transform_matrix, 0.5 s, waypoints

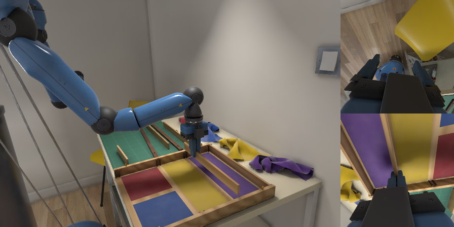R 587 -314 862, 0 -1 -100, -100 0 0, 7. L 245 639 870, 0 1 -100, 92 -39 0, 94. Base. Camera 195 -1021 1286, 37 88 -31, 91 -41 -7
right matrix: -0.005 -1.000 -0.004 0.587 -1.000 0.005 -0.006 -0.314 0.006 0.004 -1.000 0.862; gripper: 0.007
left matrix: 0.387 0.922 -0.002 0.245 0.922 -0.387 0.008 0.639 0.006 -0.005 -1.000 0.870; gripper: 0.094
base: 0.000 0.000 0.000

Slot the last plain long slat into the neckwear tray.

right matrix: -0.013 -1.000 -0.001 0.587 -1.000 0.013 -0.004 -0.314 0.004 0.001 -1.000 0.858; gripper: 0.000
left matrix: 0.387 0.922 -0.002 0.246 0.922 -0.387 0.008 0.639 0.006 -0.005 -1.000 0.870
